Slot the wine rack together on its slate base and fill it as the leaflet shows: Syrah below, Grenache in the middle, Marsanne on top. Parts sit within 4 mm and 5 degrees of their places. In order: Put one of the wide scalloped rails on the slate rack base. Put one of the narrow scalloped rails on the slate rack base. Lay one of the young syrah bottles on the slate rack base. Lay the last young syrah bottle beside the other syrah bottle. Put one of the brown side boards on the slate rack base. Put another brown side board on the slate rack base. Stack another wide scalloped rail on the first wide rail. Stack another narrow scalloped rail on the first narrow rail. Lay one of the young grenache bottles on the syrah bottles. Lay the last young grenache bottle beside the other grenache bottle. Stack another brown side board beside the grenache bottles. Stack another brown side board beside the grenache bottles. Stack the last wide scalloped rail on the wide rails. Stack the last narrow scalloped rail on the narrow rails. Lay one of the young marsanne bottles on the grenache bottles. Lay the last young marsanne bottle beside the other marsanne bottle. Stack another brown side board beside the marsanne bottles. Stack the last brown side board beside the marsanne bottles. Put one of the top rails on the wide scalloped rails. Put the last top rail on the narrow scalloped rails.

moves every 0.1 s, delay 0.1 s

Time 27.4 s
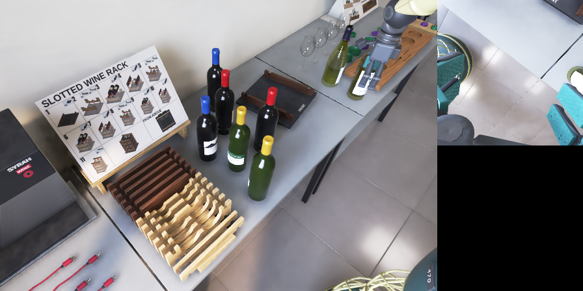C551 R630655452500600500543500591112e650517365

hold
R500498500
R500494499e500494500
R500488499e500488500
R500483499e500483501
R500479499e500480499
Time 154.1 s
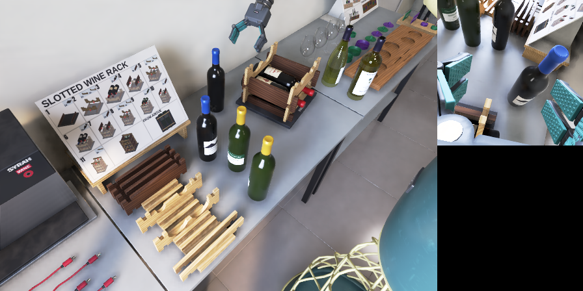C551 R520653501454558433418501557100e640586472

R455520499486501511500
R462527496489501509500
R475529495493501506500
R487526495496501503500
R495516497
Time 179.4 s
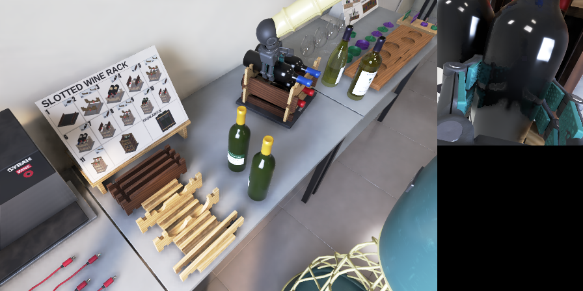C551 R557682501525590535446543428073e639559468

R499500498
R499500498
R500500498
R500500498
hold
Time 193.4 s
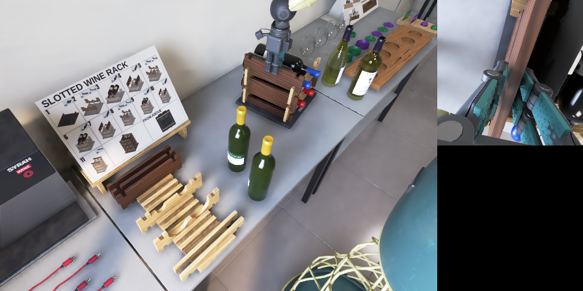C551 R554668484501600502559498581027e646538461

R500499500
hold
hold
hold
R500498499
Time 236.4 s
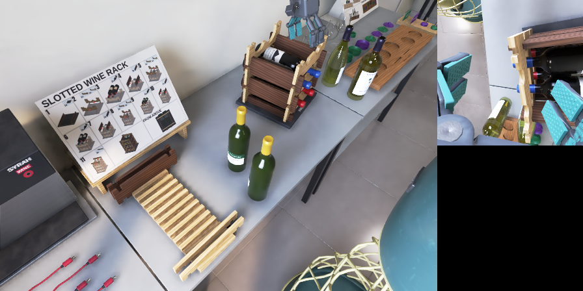C551 R573633474527594481464528589100e668538461

R481496482495515490500e467497500
R481497482496515490500e467497499
R480499482496515490500
R480500481496515491500
R480502481496516491500
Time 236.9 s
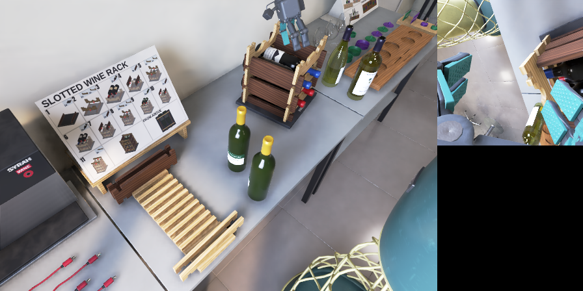C551 R562632464537586465497539592100e650536461

R481502482496516490500
R481502482496515490500
R481503482496515491500e477507499
R482504482496516491500e479509500
R482505482496516490500e479508500
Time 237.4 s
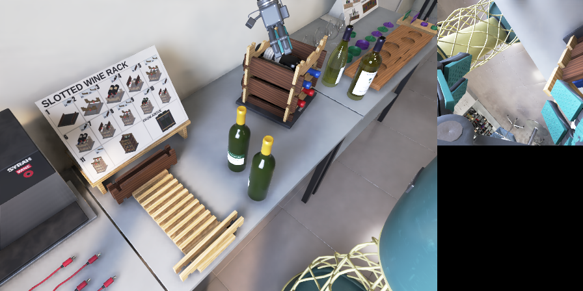C551 R552634454539575447532543584100e635539459

R481505482496515490500
R481507482495516491500
R482508482496516491500
R483508482496516490500
R482508482496515490500
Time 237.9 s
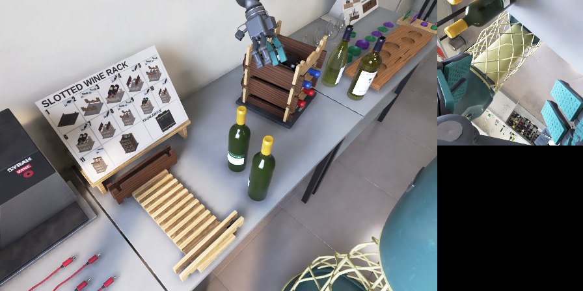C551 R542638444534564431564539567100e624543459

R482509482496515491500
R482511482496516491500e491512502
R483511482496516491500
R484512483496516491500
R484512484496516490500
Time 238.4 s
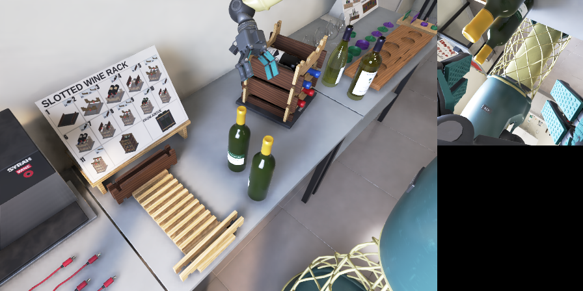C551 R533643435524554419584530545100e618547459

R484513483496516490500
R485515483496516491500
R486516484496516491500
R487517485496516491500
R487519486496516491500
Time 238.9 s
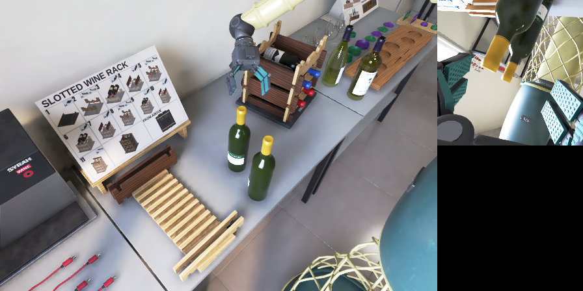C551 R524652426505543410599512512100e614553459

R488523485497515491500
R490527485497513492500e498516504
R493529488498509495500e497519504
R497526493499505498500e496517503
R499516496e499510502
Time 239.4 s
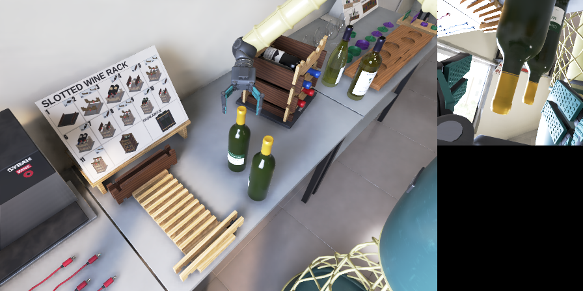C551 R519666419493539408600500492100e611562461

hold
hold
hold
hold
hold
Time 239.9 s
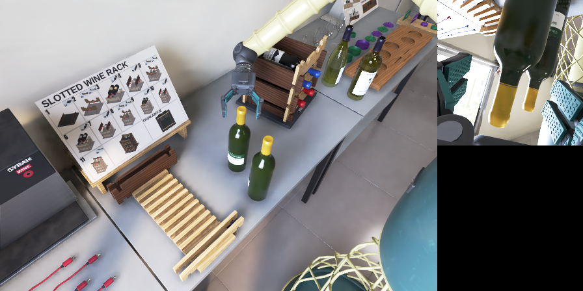C551 R519668419492539408600500491100e611563461

R501500500
R501500500
hold
hold
R499514496
R498528492
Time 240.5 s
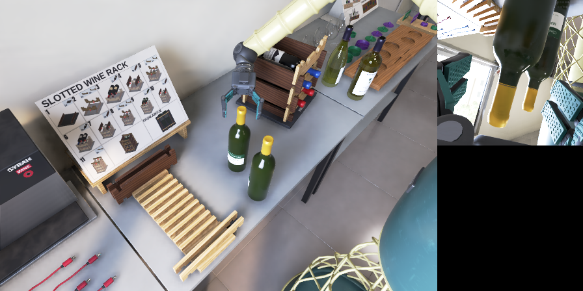C551 R519668419492539408600500491100e610565461

R498538488
R498541487
R498540487
R498534489
R499527491
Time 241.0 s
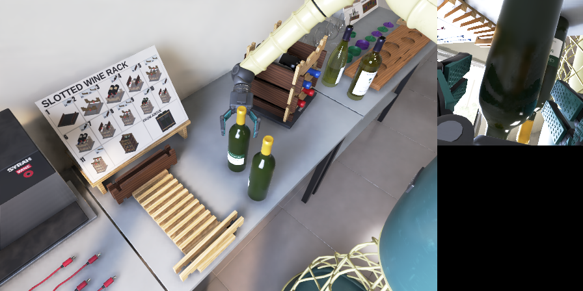C551 R518689413492538408600500492100e602579460

R500519493
R500510496
hold
hold
R500500500501500500460
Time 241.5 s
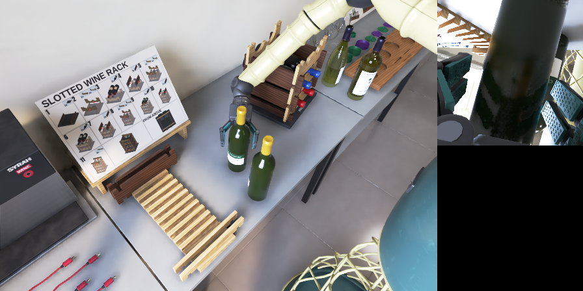C551 R518697410492539408600500491100e601583460

R500500500501500500460
R500499500500500500460
R500499500500500500460
R500500499500500500490
R500500499500500500490
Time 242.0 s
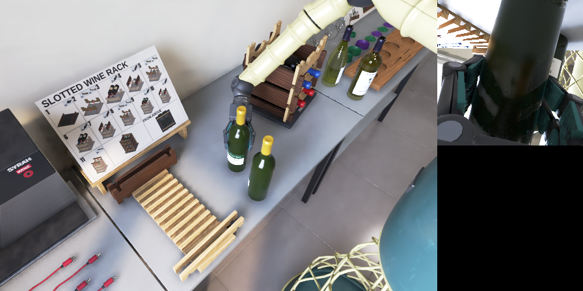C551 R518697410492539408600500491073e601583460

R500500499500500500490
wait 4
R500490499
R500480499
R499469500
R500461500e511476502
R500458500
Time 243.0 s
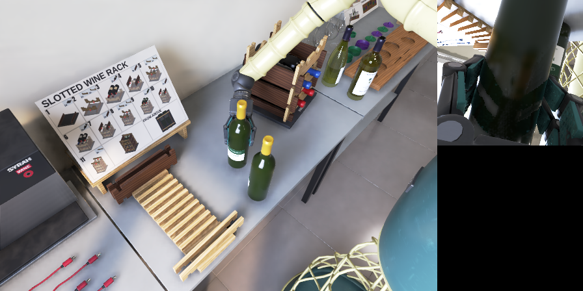C551 R518686410492540409600500491073e604574460

R500460500
R500466501
R500472500
R500482500
hold
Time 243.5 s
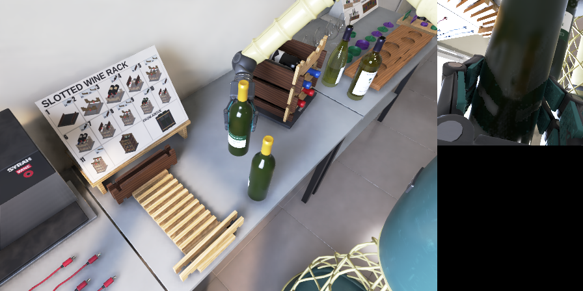C551 R518670410492540409600500491073e608563460

hold
hold
hold
hold
R501497498
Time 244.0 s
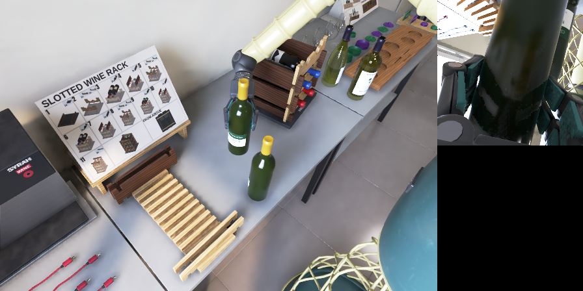C551 R518670411492539408600500491073e608563460

R501496498
hold
hold
hold
R503490506
R508481514502499501500
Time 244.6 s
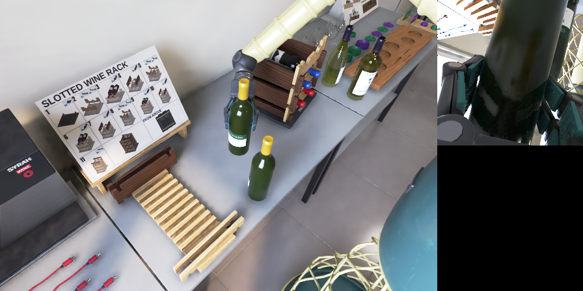C551 R518670410492539408600500491073e609562460

R513473521506497502500
R517470525509495504500
R519471528512493506500
R519472529514492507500
R520474529515492506500e522466493
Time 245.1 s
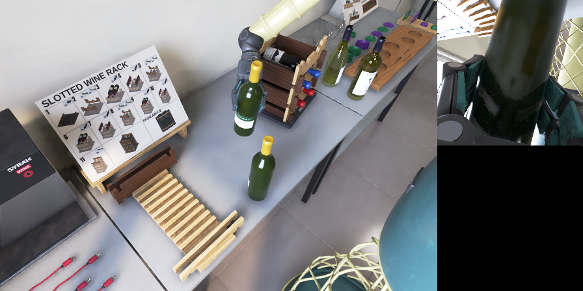C551 R526657424496553415600508500073e619544458

R521474529515491506500
R523476530515491507500
R523477530515491507500
R523478530515491507500
R523478531516492507500
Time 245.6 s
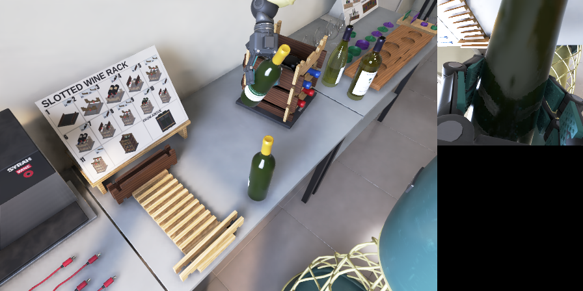C551 R538645440500575434596519520073e633528453

R523479532516492506500
R523479532516491506500e527478491
R522481533516491507500e529481492
R522483533516492507500e528481490
R523483533516492507500
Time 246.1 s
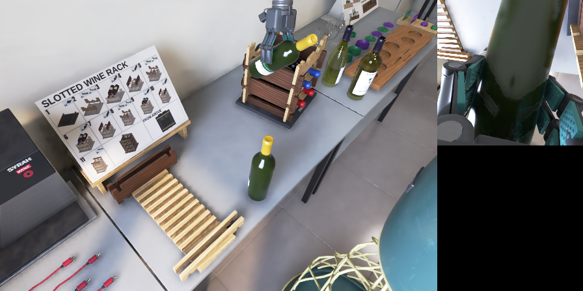C551 R551637458497591459588522541073e648516448

R522483534516492507500
R521484535516492507500
R520486536516491506500
R518488538516491506500e524494494
R517490539516492507500e524497496
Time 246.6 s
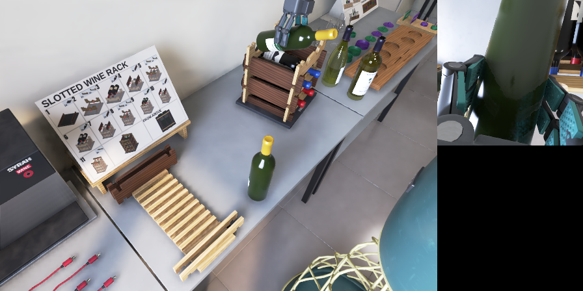C551 R561631475490598483578519559073e660510444

R515492539516492507500e522498496
R513494540517492507500e518499498
R509498541517492508500e514502500
R507502541516492508500e511505503
R505510543514493506500e504512508
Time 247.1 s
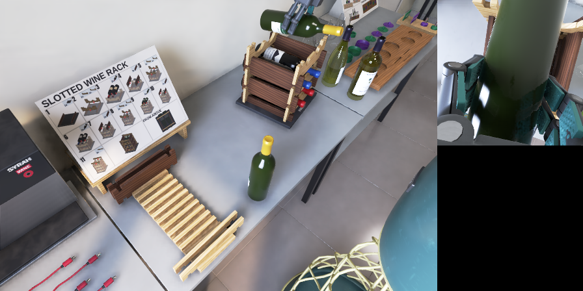C551 R569631500475596511564507576073e673512445

R503518543512495505500e498517513
R502529533508497503500e492520516
R501533520504499502500e487519515
R500529507e487514511
R500520500e489509507
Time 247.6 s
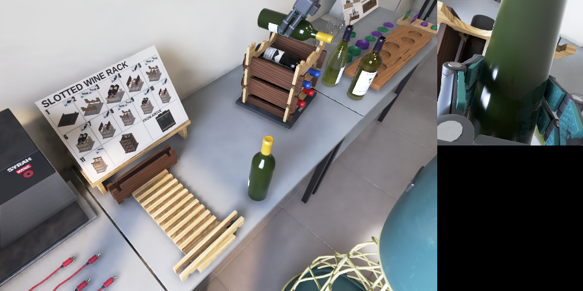C551 R570648518469593522559501581073e668522453

R500508497e493503503
Re498500500
hold
hold
hold
